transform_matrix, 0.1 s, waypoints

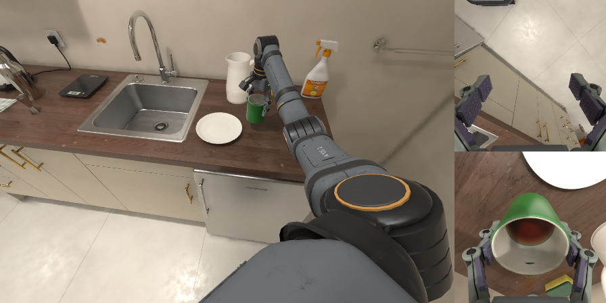R 555 -526 103, 0 0 -100, 100 1 0, 76. L 403 336 257, 0 0 -100, 0 100 0, 106. Camera 117 -48 574, 52 -39 -76, -60 -80 0
right matrix: -0.005 1.000 0.003 0.555 1.000 0.005 -0.002 -0.526 -0.002 0.003 -1.000 0.103; gripper: 0.076
left matrix: -1.000 0.000 -0.002 0.403 0.000 1.000 0.002 0.336 0.002 0.002 -1.000 0.257; gripper: 0.106

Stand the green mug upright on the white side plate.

right matrix: -0.007 1.000 0.006 0.582 1.000 0.008 -0.002 -0.483 -0.002 0.006 -1.000 0.106; gripper: 0.063
left matrix: -1.000 0.000 -0.001 0.402 0.000 1.000 0.000 0.337 0.001 0.000 -1.000 0.256
